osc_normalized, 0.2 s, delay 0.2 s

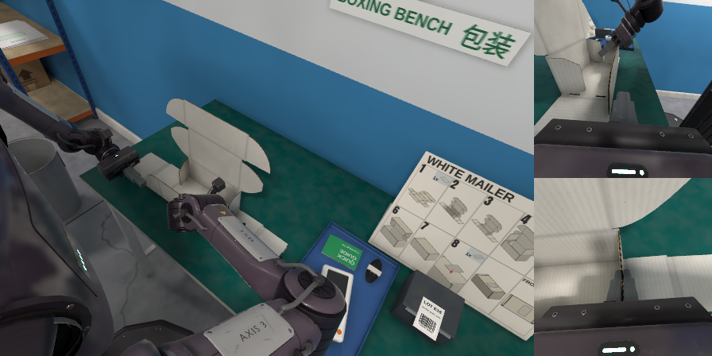R 461 112 43, 68 15 -72, 22 -98 0, 2. L 321 354 50, 22 -95 -21, -98 -22 0, 0. Base. Camera 174 -284 732, 50 46 -74, 74 -66 9

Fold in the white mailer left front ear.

[0.000, 0.000, 0.000, 0.000, 0.000, 0.000, 0.98, 0.139, -0.039, 0.001, 0.000, 0.000, 0.000, 1.00, 0.000, 0.000, 0.000]
